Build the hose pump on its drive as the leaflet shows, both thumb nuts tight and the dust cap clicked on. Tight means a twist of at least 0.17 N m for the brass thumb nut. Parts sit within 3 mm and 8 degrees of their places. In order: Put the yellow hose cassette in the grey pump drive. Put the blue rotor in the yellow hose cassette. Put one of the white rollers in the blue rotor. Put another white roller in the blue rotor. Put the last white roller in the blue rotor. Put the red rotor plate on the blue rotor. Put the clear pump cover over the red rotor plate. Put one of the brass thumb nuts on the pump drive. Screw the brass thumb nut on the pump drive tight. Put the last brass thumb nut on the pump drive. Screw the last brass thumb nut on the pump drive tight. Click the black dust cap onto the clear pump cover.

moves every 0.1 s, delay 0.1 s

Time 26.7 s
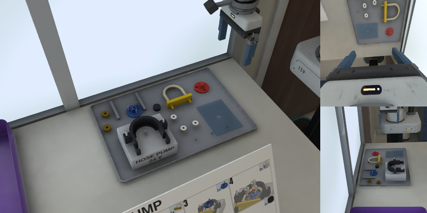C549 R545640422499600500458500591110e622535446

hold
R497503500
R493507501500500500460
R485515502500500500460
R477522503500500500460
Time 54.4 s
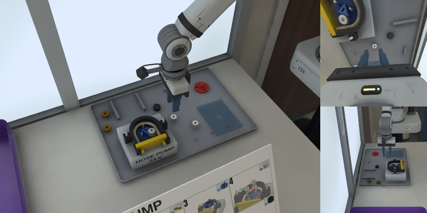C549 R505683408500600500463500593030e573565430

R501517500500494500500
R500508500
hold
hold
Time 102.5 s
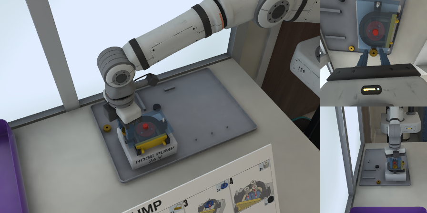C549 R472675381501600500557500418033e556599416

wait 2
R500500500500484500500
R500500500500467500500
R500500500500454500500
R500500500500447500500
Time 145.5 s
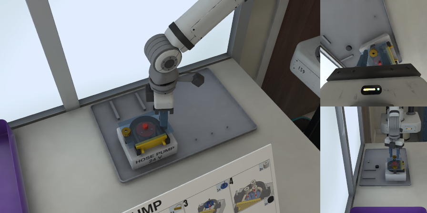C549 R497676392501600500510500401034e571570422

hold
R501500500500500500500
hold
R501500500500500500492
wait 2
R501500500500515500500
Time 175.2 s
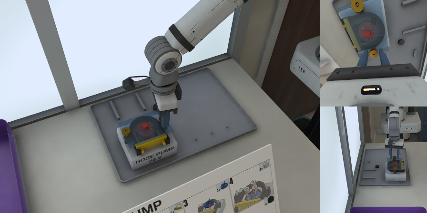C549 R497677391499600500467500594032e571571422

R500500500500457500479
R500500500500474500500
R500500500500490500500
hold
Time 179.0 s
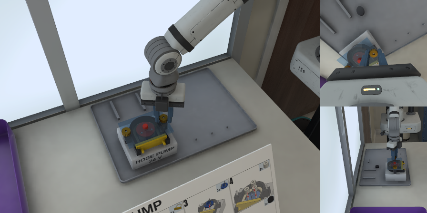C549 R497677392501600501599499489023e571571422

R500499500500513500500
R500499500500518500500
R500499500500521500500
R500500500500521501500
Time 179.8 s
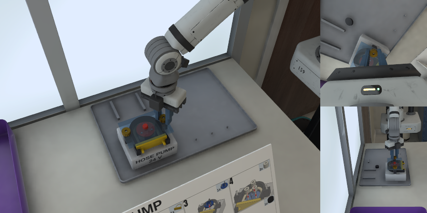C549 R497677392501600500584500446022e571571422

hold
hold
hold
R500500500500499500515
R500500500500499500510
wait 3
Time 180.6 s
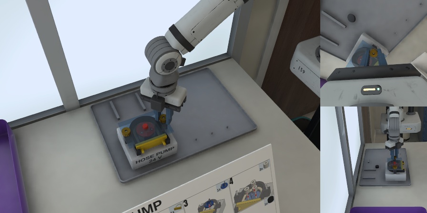C549 R497677392500600500591500458022e571571422

hold
hold
hold
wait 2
R500492501
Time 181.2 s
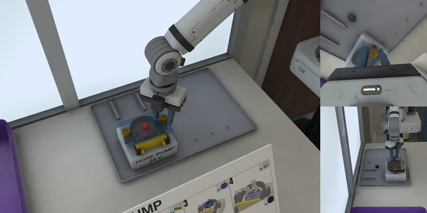C549 R497677392500600500591500459032e571571422

R500485503500499500500
R498484511500493500500
R496491522500487500505
R493501537500479500500
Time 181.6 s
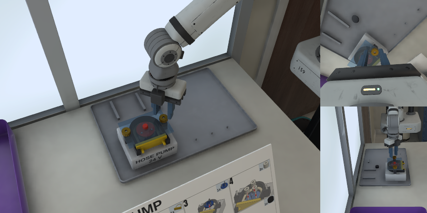C549 R496673395500600500594500465032e572569423

R491511547500472499500
R491520551500468499500
R491527547500467500500
R494530535500468500500
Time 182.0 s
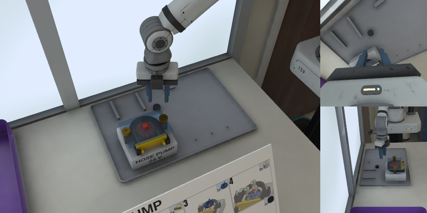C549 R493678413501600500600499503037e569569432

R496530522500472500500
R499525511500481500500
R500518504500489501500
R501509501500495501500
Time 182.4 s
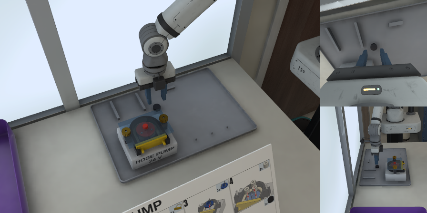C549 R491689421501600500593499536037e564574436

hold
R500500500
hold
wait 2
R500508500
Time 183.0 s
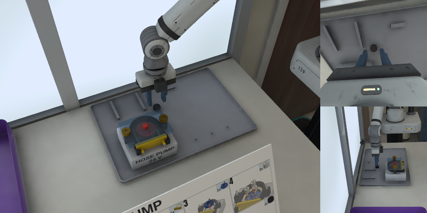C549 R491691421500600500592500539037e563575436

R500517500501500500500
R501520500
R501515500
R501507500
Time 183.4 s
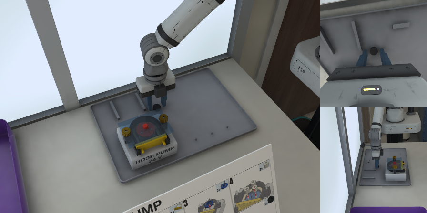C549 R491697421500600501592499539037e561578435

hold
hold
R500500500
R500500500500500500477
hold
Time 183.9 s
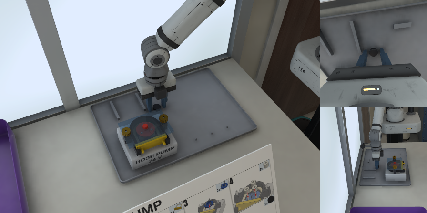C549 R491698421500600501592499539037e561579435

hold
hold
hold
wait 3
R500493500
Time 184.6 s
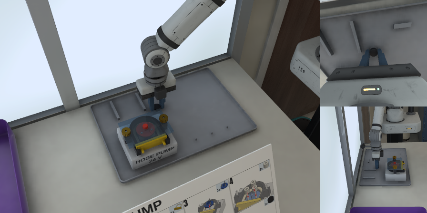C549 R491698421500600501592499539024e560579435

R500485500
R500473497500497500500
R499465493500494500500
R496457481500489500500
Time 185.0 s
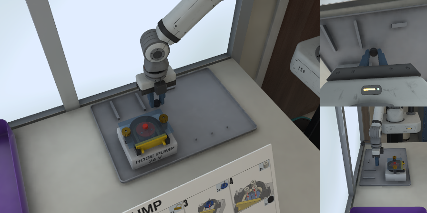C549 R491691420500600501591499541024e562576435

R494456468500486500500
R491461454500483499500
R489469447500481499500
R490479448500481500500
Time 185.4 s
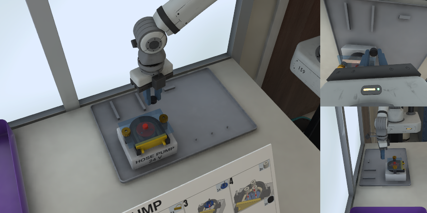C549 R488674406500600501581499559024e567571431

R491487454499482500500
R493496463499485500500
R494503472499488500500
R497510484500492500500
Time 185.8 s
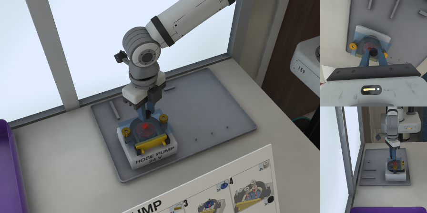C549 R485670388500600501564499576024e566577422

R499511494
R500508500
R500503501
hold
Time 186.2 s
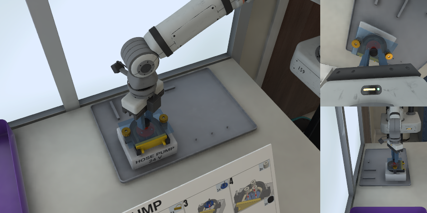C549 R484673386500600501561499580024e564581419

hold
R500501500
R500502500
R500503500
R500503500
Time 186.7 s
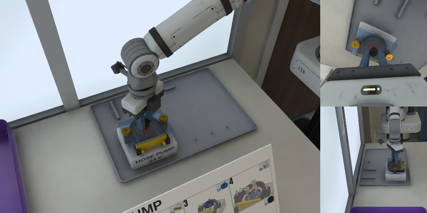C549 R484674386500600501561499580024e564581419

R500502500
R500502500
R500503500
R500505500
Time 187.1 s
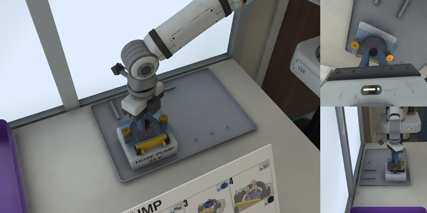C549 R484675386500600501561499579024e564581419

R500505500
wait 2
R500501500
R500502500
R500503500
R500505500
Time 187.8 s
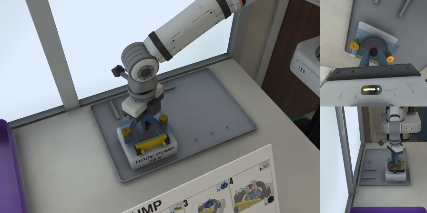C549 R484677386500600501561499579024e563582419

R500506500
R501507500
R501507501500500500500
R501508500
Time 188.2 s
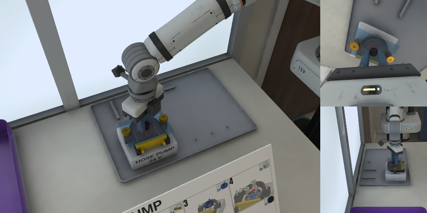C549 R484677386500600501561499579024e563582419

hold
R500506501
R501504501
R501502500
R501501500
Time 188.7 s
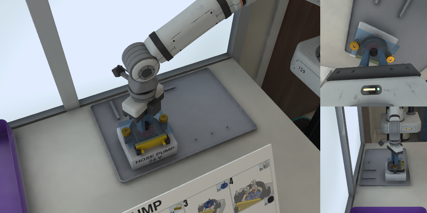C549 R484677386500600501561500579024e563582419

hold
hold
R500501500500500500514
R500501500500500500509
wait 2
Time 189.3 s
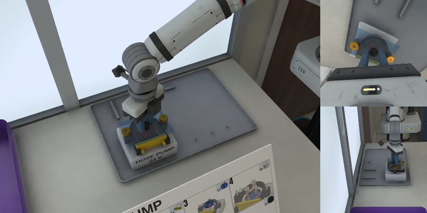C549 R484677386500600501561499580031e564582419

hold
hold
hold
hold
R501493500
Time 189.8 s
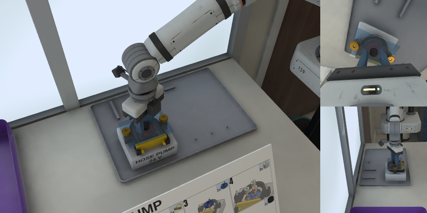C549 R484677386500600501561499580033e564582419

R501486500
R502475501
R504467502
R510460505
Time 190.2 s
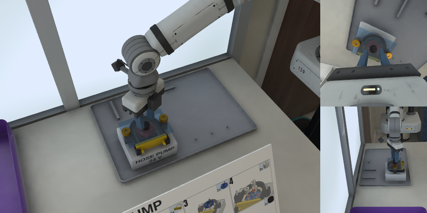C549 R485670386500600501561500580033e565580419

R516458507
R517463508
R515470507
R512480505
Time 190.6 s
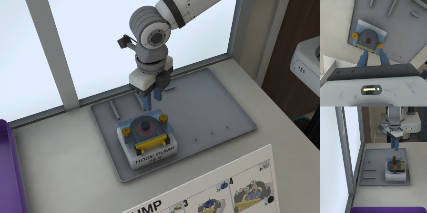C549 R491655389499600501561500580033e572569422

R509486504
R505493502
hold
hold
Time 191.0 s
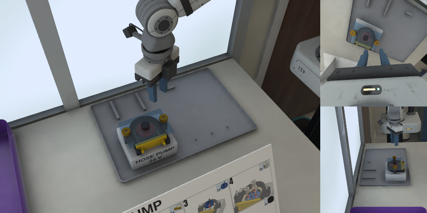C549 R494650390500600501561500580033e576564424

hold
hold
hold
hold
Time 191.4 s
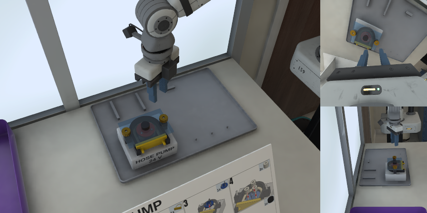C549 R494650390500600501561499580033e576564424

hold
hold
hold
hold
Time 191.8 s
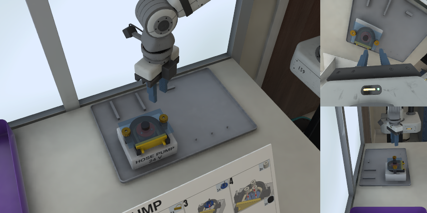C549 R494650390500600501561499580033e576564424

done
